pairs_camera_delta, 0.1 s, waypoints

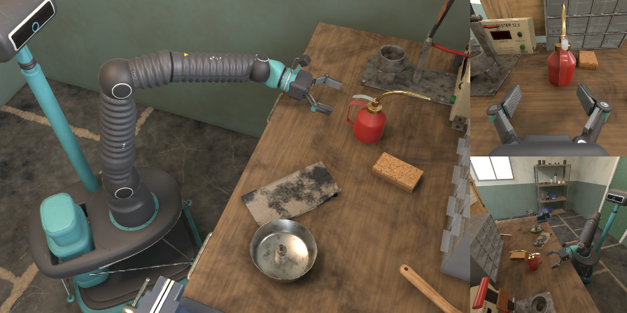R 281 -160 1276, 92 38 -10, -37 74 -56, 96. Camera 1804, -5 -62 -78

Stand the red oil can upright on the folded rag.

position x=+18 y=+30 z=-13 rotation rx=+0.1 ry=-1.4 rz=-1.8
